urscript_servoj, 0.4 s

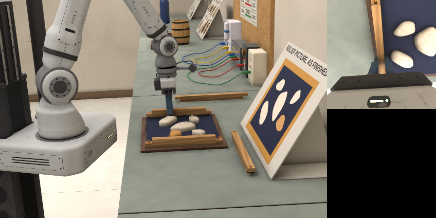R joints -39 15 134 -1 29 22, 345 231 35, 2 1 -100, 32 -95 0, 17. Torso joints 411. Camera 816 -1291 533, -29 91 -30, 95 29 -5
servoj([-0.6872, 0.2636, 2.3465, -0.0201, 0.5076, 0.3781])
rq_move(215)
set_torso([0.411])

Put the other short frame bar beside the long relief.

servoj([-0.6871, 0.2690, 2.3493, -0.0200, 0.4977, 0.3869])
rq_move(239)
